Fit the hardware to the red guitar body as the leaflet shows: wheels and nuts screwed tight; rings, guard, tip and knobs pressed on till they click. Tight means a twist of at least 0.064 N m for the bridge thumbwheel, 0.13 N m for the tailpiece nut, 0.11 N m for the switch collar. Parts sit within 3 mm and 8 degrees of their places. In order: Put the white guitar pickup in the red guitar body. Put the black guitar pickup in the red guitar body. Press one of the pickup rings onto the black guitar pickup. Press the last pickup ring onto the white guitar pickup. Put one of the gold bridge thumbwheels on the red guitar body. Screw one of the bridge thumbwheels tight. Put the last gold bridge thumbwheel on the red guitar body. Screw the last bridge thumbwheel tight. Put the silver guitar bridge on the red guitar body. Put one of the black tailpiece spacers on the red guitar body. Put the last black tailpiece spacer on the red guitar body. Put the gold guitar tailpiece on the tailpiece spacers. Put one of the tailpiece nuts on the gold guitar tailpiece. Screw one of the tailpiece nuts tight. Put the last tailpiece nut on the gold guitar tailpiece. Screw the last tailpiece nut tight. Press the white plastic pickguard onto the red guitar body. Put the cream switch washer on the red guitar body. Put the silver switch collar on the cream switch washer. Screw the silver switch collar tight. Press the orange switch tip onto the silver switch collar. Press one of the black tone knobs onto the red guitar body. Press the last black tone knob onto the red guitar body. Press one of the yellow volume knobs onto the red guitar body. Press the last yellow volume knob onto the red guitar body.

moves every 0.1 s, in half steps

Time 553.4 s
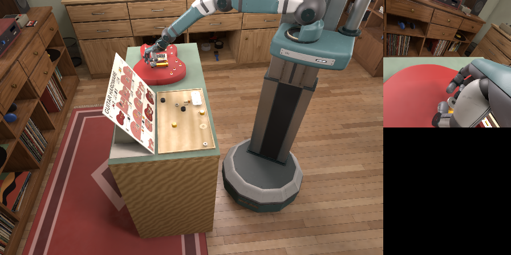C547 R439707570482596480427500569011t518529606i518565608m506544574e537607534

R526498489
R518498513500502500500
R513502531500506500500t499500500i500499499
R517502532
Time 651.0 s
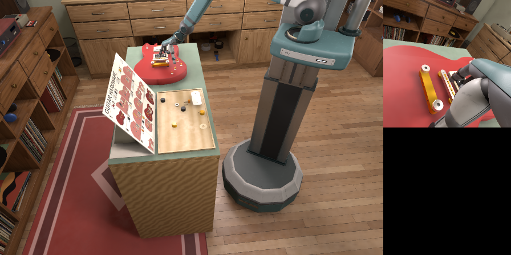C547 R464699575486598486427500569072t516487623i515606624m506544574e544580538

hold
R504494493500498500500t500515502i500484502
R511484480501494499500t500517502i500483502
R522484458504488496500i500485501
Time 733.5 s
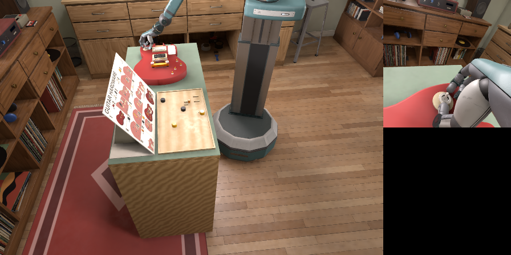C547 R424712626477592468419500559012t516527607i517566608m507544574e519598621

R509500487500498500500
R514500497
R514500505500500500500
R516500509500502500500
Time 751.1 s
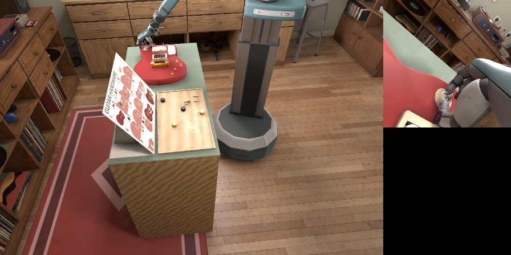C547 R425712627500600505400500505007t518531606i518562608m506543571e518600619

R500500500497504500500m500500497
R500500500486520501500t501509496m500500497
R500502500475534504500m500500497
R503502500469542507500
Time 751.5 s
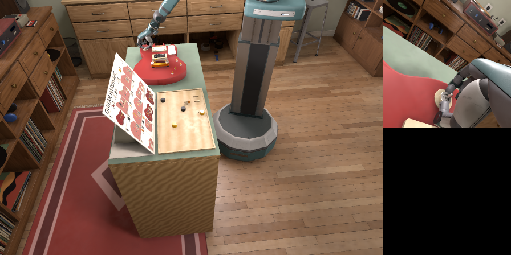C547 R425712627498600494402500521007t517531607i518561608m507544567e518599619

R503502500469542510500m500500497
R500502500471542511500
R501504499469540513500
R501504499469540515500m500501498
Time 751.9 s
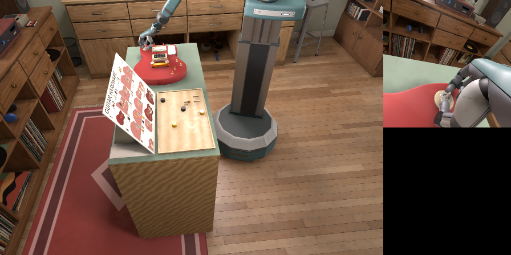C547 R425712626485596474413500549007t517531607i518561609m507544564e519598620

R500504497470538518500
R500504497471534520500
R500502497475528521500
R497502497486516512500
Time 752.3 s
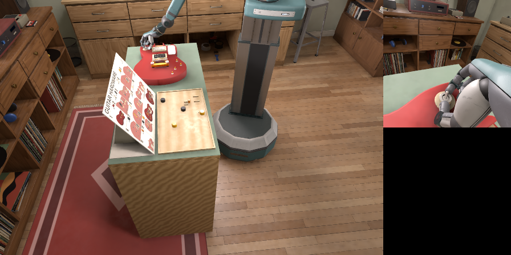C547 R425712626466586463426500567007t517531607i518562609m507545563e519598621

R497502497
hold
R497502497500500500500
Rt501506497i501492496
Rt500501499i500498499
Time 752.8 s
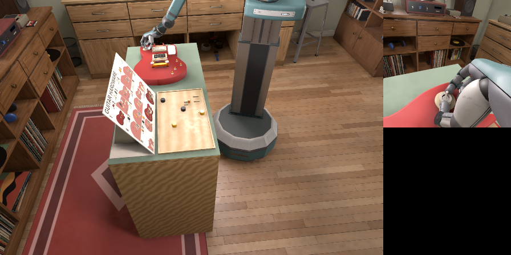C547 R425712626465586462426500567007t516531607i518562609m507545563e519598621

Rt500498500i500501500
Rt500495502i500504500
Rt500493502i500507500m500500501
Rt500494501i499506499m500499505
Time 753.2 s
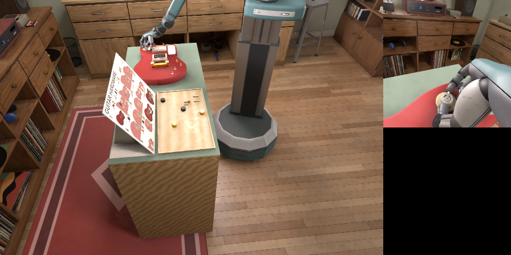C547 R424712625465586462426500567015t517526608i518567609m507544563e519598621

Rt500495500i499503499m500498507
Rt500497499i499500499m500499507
Ri500499500m500500506
Rm500501505
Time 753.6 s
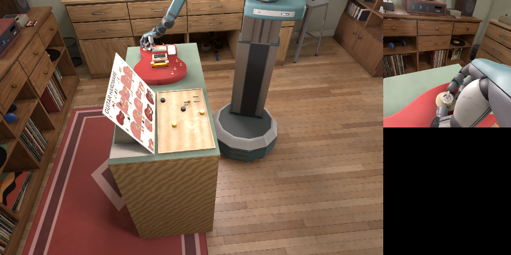C547 R424712625466586462426500567018t517523607i517568608m507543572e519598621

R499498499506494497500t500502499i500498499m500501503
R499498499525472482500t500506499i501495498m500500498
R497498500543450471500t500506499
R497496500554434471500t500501501i500501501m499500500
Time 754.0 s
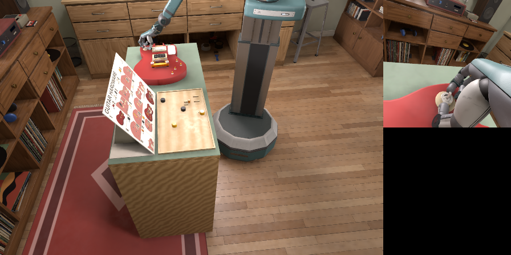C547 R425712626481594472415499553012t517527606i518564606m507543572e519598620

R499498499554430477500t500499501m500500503
R500498500550434484500m500500502
R500500500539446490500t499498500m500500501
R501502499522470496500
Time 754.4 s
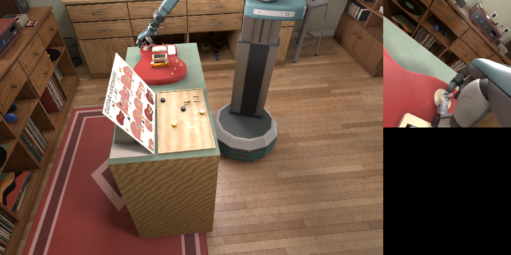C547 R425712627501600504400500507014t518527606i517567608m506543574e518599619

R501502499
hold
R500500500500500500500
Rt499498501
hold
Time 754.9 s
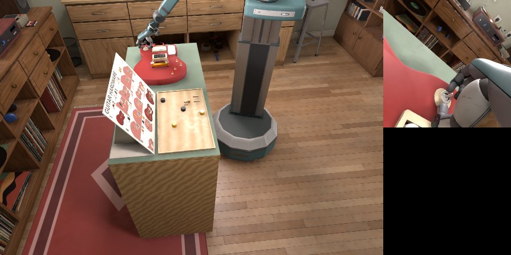C547 R425712627501600505400500505015t517525607i517567608m506543574e518599619

hold
Rt499501500i500497500
R500500497t500505500i500495500
Ri501495500
R499500499499502501500t501505500i501494500
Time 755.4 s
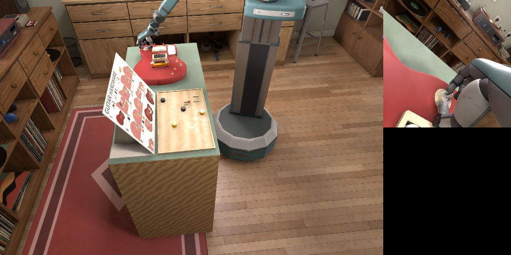C547 R425712627500600505400500505009t517529607i518563608m506543574e518599619

R500502500487516502500i500499499
R500502500478532504500t500498499i500499499
R500502500470540505500t501502498i501496498m500500499
R501500501469542507500t501506496i502491496m500500497
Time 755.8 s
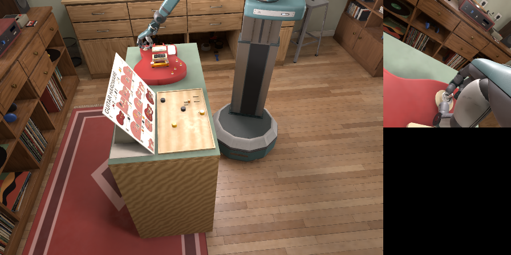C547 R425712626497599489404500527008t517529606i518562608m506543573e518599619

R501500501469542510500t501510496i501490495
R501500501471540514500t501508496i501490495m500500497
R503500500471540517500t501510496i502488495m500500497
R501502499470538518500m500500497
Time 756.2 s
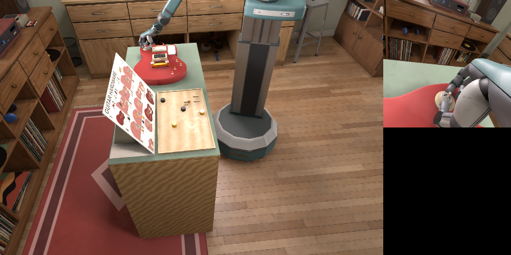C547 R425712626481594471416500554007t517531607i518562608m506543569e519598620

R501502499471536520500i502488494m500500497
R501502499474530519500
R500502497485518513500m500500497
R499502499495506506500
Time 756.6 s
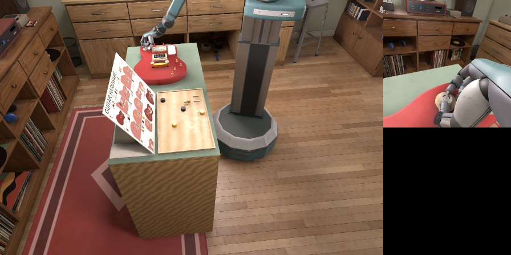C547 R424712626465586462426500568007t517531607i518562609m506543566e519598621

Rm500500497
hold
hold
Rm500501499
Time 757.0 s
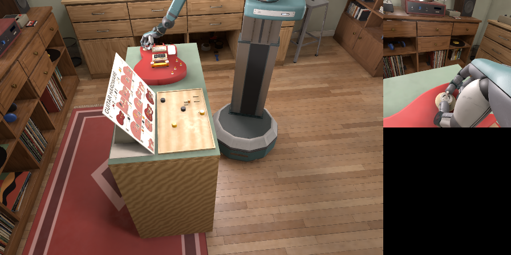C547 R424712626465585462426500568007t517531607i518562608m506543564e519598621

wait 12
Rt501505498i501493497
Rt500501500i500499500
Rt500498500i500502500
Rt499496500i499504500
Rt499494501i499505500
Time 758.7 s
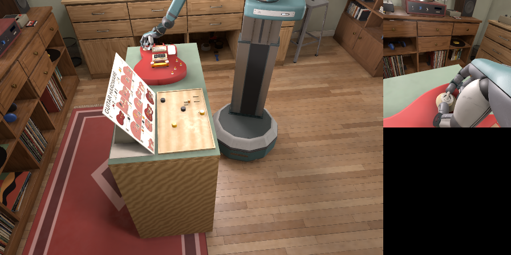C547 R424712625465586462426500567012t517528607i517564609m506544563e519598621

hold
R501500499t500497500
hold
hold
Rt500501500
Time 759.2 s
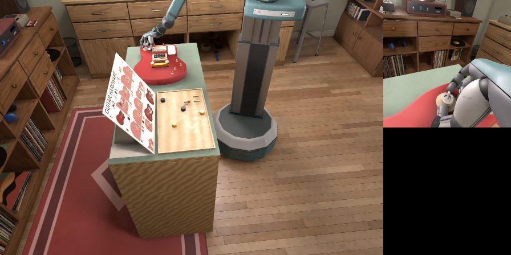C547 R424712625465586462426500567016t517524607i517567609m506544563e519598620

R500500500510490493500
R499500499529468478500
R497500500547446470500
R497498500554432471500
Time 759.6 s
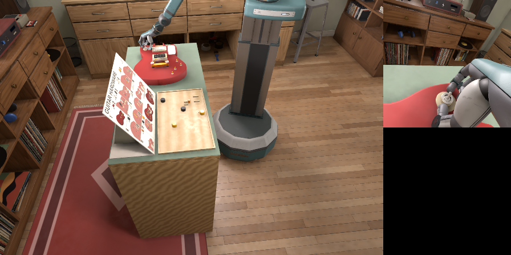C547 R425712626483595473414499551015t517526607i517567609m506544563e519598620

R499498499553430478500
R501500499548436487500t498500500
R501500499537450493500
R500502500520474496500
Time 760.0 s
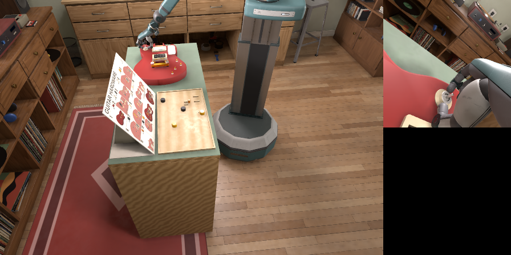C547 R425712627500600503400500508014t517527607i517567609m506544563e518599619

R500502500506492500500t498499500
hold
hold
R499500499t502505500i501494500m500499511
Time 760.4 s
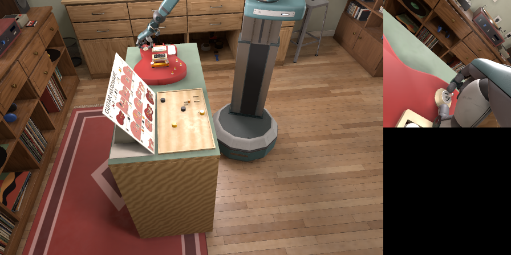C547 R425712627500600505400500505015t515526607i517567608m506544563e518599619

hold
Ri501494499
Ri500499499
Rt500499499i500497498
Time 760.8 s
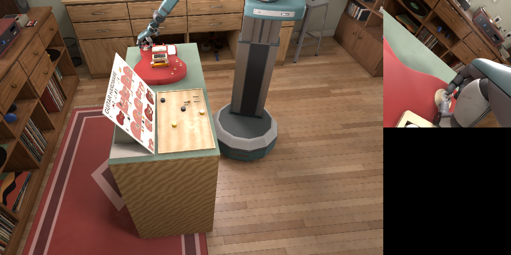C547 R425712627500600505400500505008t517530607i518563608m506543574e518599619

Rt500503498i501493497m500500498
Rt501508496i502489495m500500497
R500500500t501509496m500500497
Rt501510496i502488495m500500497
Rm500500497
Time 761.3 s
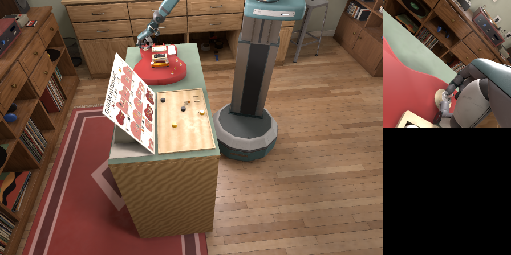C547 R425712627500600505400500505007t517530606i518561608m506543571e518599619

R500500500494508500500m500500497
R500502500483524501500m500500497
R501502501475536504500
R501502501471542508500m500500497
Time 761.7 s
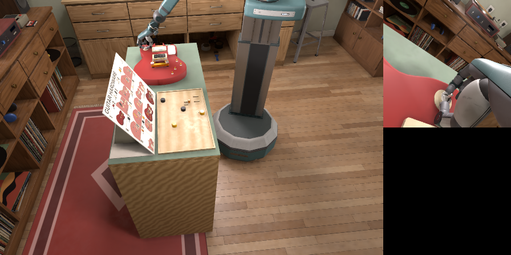C547 R425712627499600495402500519007t516531607i518561609m506543567e518599619

R500504500469542510500
R501504499468542511500
R501504499469540513500m500501498
R501504499469540515500
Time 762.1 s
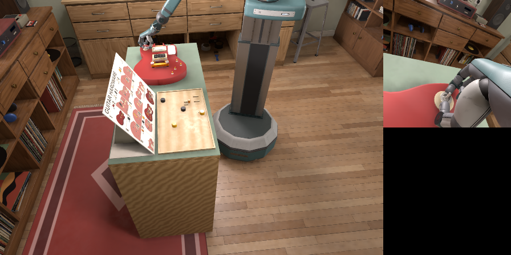C547 R425712626487596476412500547007t516531607i518561609m506544564e519598620

R501504499470538518500
R500504497471534522500
R500504497478526518500
R497502497488514510500
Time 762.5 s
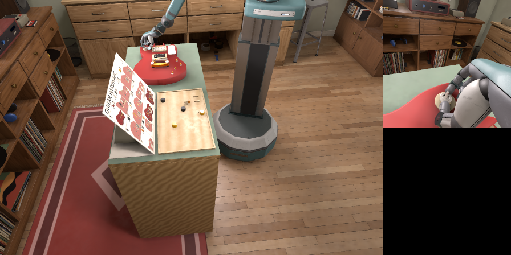C547 R425711626467587463425500566007t516531607i518561609m506544563e519598621

R497502497
hold
hold
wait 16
Rt504509495i503487493m500501499
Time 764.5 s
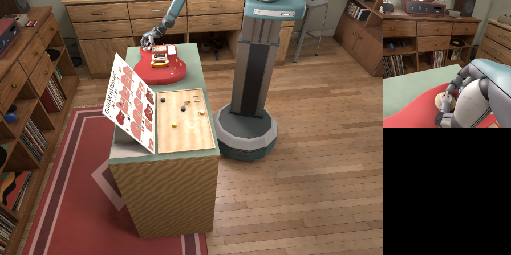C547 R425711626465586462426500568007t516531607i518561609m506544563e519598621

hold
hold
hold
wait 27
Rt504509496i501487492
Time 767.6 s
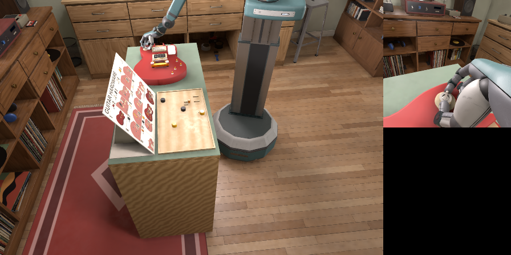C547 R425712626465586462426500568007t517531606i520561609m506545562e519598621

hold
hold
Rt503508497i501489494
Rt500503499i500495498
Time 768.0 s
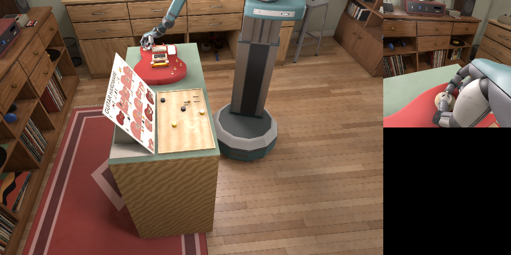C547 R425712626465586462426500568008t519531607i519561609m506545562e519598621

Rt499499500i500501500
Rt499497500i501503500
Rt499495500i500505500
Rt499494501i499507500m500499504
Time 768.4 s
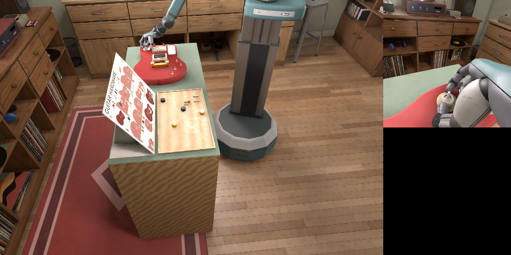C547 R424712625465586462426500568012t518528607i519564609m506545562e519598620

Rt500498499i499504499m500499506
Ri499502499
Rt500501499i499499499m500500506
Rm500500506
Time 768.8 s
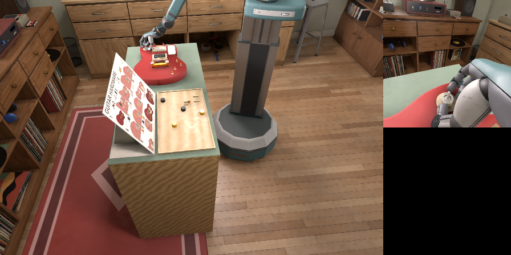C547 R424712625465586462426500568015t517526606i517568608m506544570e519598620

R500500500501498499500m500499505
R499500499515484489500
R499498499530466476500
R497498500541450473500m500500501
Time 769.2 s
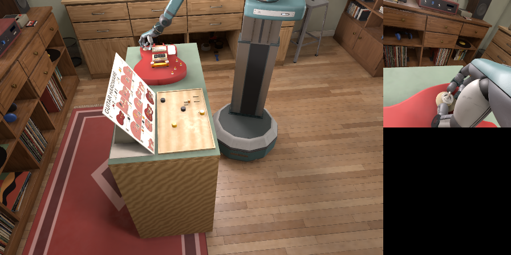C547 R424712626480593470416500555014t517526606i517567608m506543574e519598620

R497498500546442474500
R499498499549438480500
R501498499549436485500
R501500499544442491500
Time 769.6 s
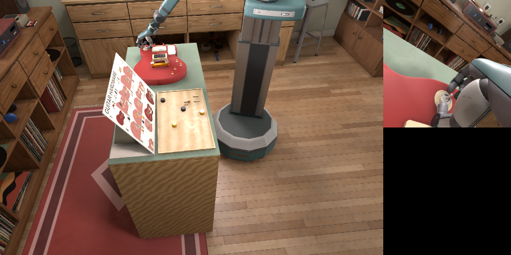C547 R425712626499600495402500519014t518527606i517567608m506543574e518599619

R500502500537450496500
R499502499523468499500t498500501
Rt498500501
R500500497501498501500
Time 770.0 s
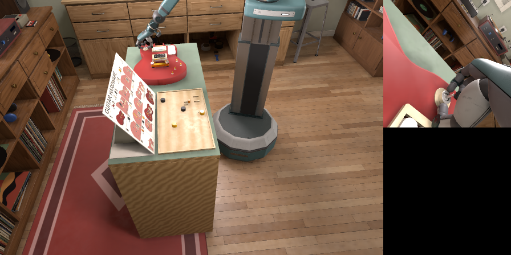C547 R425712627500599513400500495014t517526607i517567608m506543574e518600618

hold
Rt500504500i500497500
Rt501505499i501495500
hold
Ri501495500
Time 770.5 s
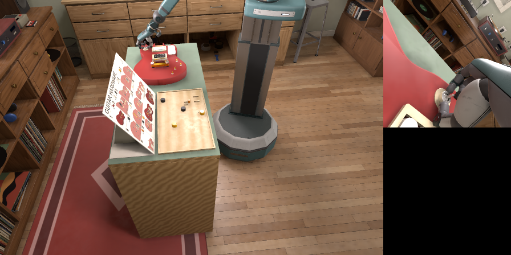C547 R425712627500599513400500495009t517530606i518564608m506543574e518599618

Rt501497500i499500500
Rt500501499i500497499m500500499
Rt501506497i501493496m500500497
Rt501511496i502490495
Rm500500497
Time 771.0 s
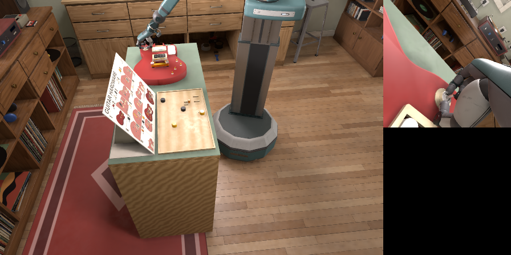C547 R425712627499599513400500495007t517531606i518562607m506543572e518600618

Rt501511496i502489495m500500497
Rm500500497
R500500500489516500500m500500497
R500502500475534501500m500500497
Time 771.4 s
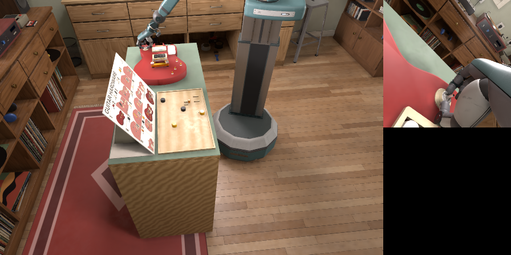C547 R425712627500600507400500502007t516531606i518562608m506543568e518599618

R499502501468546503500
R500502500465548506500t503510495m500500497
R500502500466548510500
R500502500467546513500
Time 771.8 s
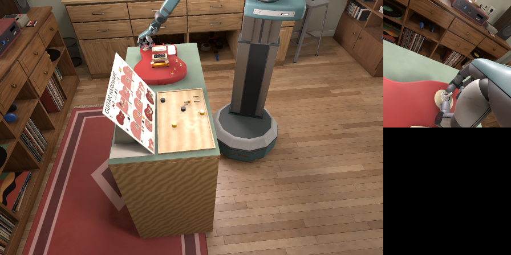C547 R425712626494598484406500535007t516531606i518562608m506543565e518599620

R500502500467546515500m500501498
R500502500464546518500
R499502499466542523500
R499502499468536522500
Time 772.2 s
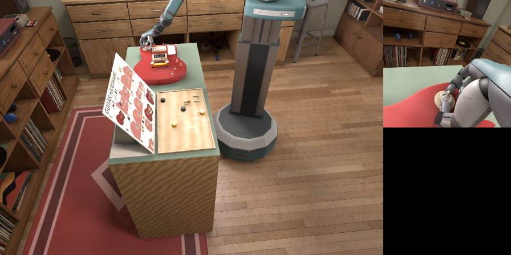C547 R425712626473590466421500562007t516531606i518562608m506544563e519598620

R499502499479524516500
R499502499490510507500
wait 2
Rt502506497i502493496
Rt500501500i500499500
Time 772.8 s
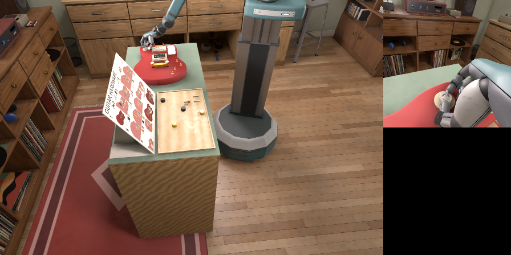C547 R425712625466586462426500567007t516531606i518562608m506544563e519598621

Rt500498500i500502500
Rt499495501i499504500
Ri499504499
Rt500496500
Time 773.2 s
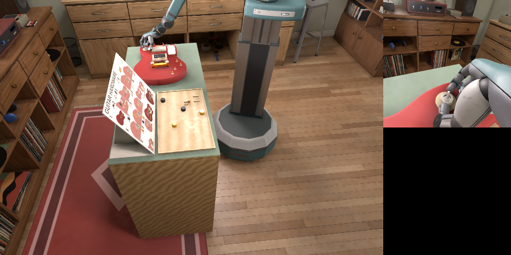C547 R424712625466586462426500567013t516528606i517566608m506544563e519598620

Ri500502500
Rt500497500
Rt499498500
hold
R500500500506494497500
R499500499522476485500t499499501
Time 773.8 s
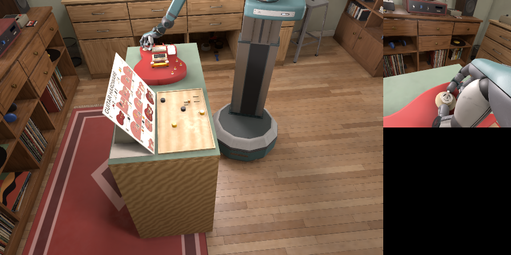C547 R424712625467587463425500566016t516525606i517567608m506544563e519598620

R497498500537458474500t501500501m500499505
R497498500546446471500t501501500i500498499m500499511
R499500499547438475500i499500500m500500506
R500500497549436482500i500501500m500500506
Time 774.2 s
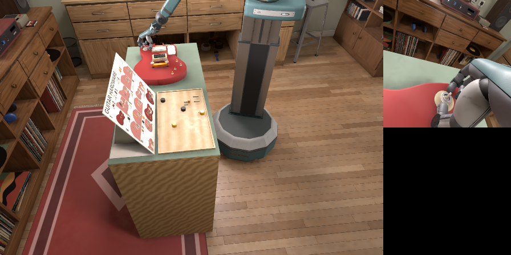C547 R425712626493598483407500535013t518527606i517567607m507543571e518599620

R500500497545438490500i500501500
R501500499539444496500t498499501
R501502499531458499500t498499501
R499500499516478501500t498499501
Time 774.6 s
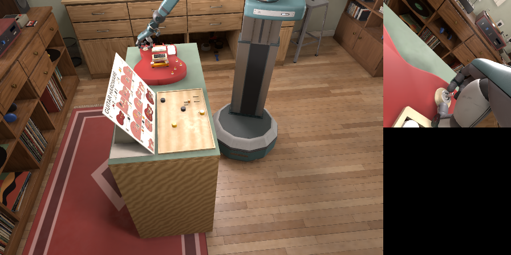C547 R425712627500599511400500497014t518527606i517568607m507543574e518599618

hold
hold
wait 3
R500502497
hold
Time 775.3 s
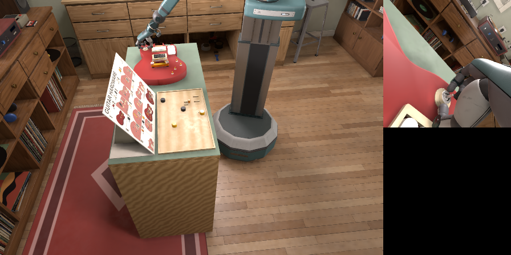C547 R425712627499599512400500495014t516526607i517568607m507543574e518600618

hold
Rt501500500
hold
Rt501504500i500497500
Rt501505500i500495501
hold
Ri501495500
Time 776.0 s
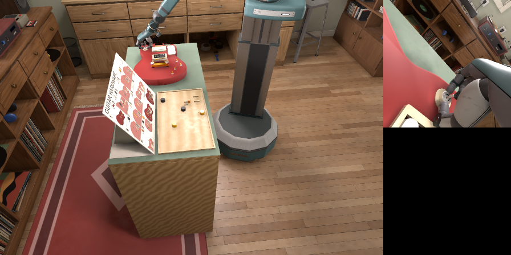C547 R425712627500599512400500495009t517530607i518564608m507543574e518600618

R499502501t501498500i501494500
R499502501489514500500t500499499i500498499
R501502501475534501500t501504497i501495497m500500498
R501502501468546503500t501510495i501492495m500500497
